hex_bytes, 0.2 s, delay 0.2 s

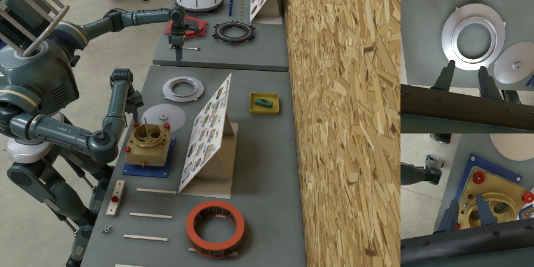R -283 1046 1184, 1 100 0, 88 -1 48, 33. L -111 1047 1624, -2 98 -17, -10 -18 -98, 43. Base. Camera 2019, -1 68 73, 100 1 0

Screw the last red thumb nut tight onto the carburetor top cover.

7877467DF81D80361BB3F8008008008008008009B0800800800
